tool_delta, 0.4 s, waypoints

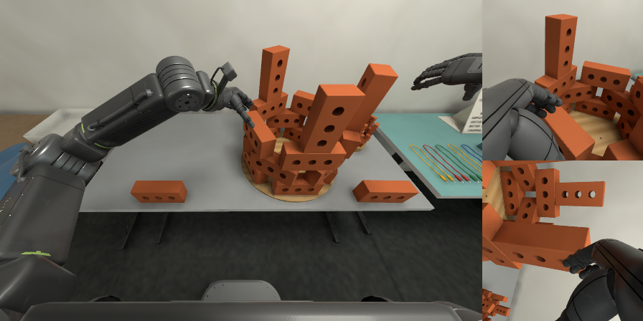R 502 191 398, 44 71 55, -78 0 63, 81, tips 12 -11 103, 17 89 104, 4 89 106, -11 90 102, -24 88 86. L 25 244 383, 70 71 0, 0 0 -100, 81, tips 13 10 103, 17 -89 104, 4 -89 106, -10 -90 102, -24 -88 86. Base. Head 0 49. Camera 660, 0 75 66, 100 0 0

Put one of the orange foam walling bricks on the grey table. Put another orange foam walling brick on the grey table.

R446585467477500478500t500500500i500500500m500500500l501500500 L658493540500500500499t500500500i501501500m500500500l500501500 B500500500
